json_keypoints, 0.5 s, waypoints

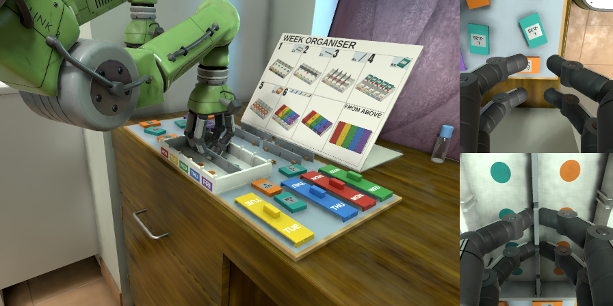R 445 -3 38, 1 6 -100, -100 0 -1, 0, tips 18 -6 145, 18 7 145, -18 7 146, -18 -6 146. L 423 254 141, 0 0 -100, -100 0 0, 16, tips 18 16 146, 18 -16 147, -18 -16 146, -18 16 147. Base. Camera 81 -541 309, 57 73 -39, 80 -60 4
{"right": {"points": [443.4, -9.8, 158.1, 454.8, -2.7, 38.4, 434.8, -2.6, 38.2], "thumb": [18.4, -6.3, 145.4], "index": [18.4, 7.2, 144.8], "middle": [-18.4, 7.3, 145.7], "ring": [-18.4, -6.3, 145.7]}, "left": {"points": [422.6, 254.0, 261.0, 404.5, 254.3, 141.0, 440.9, 254.3, 141.0], "thumb": [18.4, 16.5, 146.3], "index": [18.4, -15.9, 146.5], "middle": [-18.4, -16.0, 146.5], "ring": [-18.4, 15.8, 146.5]}, "base": [0.0, 0.0, 0.000]}

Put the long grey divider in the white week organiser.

{"right": {"points": [443.3, -9.3, 154.9, 454.7, -2.3, 35.2, 434.7, -2.2, 35.0], "index": [18.4, 7.3, 144.7], "middle": [-18.4, 7.4, 145.7], "ring": [-18.4, -6.3, 145.8]}, "left": {"points": [422.6, 254.0, 260.9, 404.3, 254.3, 140.9, 440.9, 254.3, 140.9], "thumb": [18.4, 16.6, 146.3], "index": [18.4, -16.0, 146.5], "middle": [-18.4, -16.1, 146.4], "ring": [-18.4, 16.0, 146.5]}, "base": [0.0, 0.1, 0.000]}
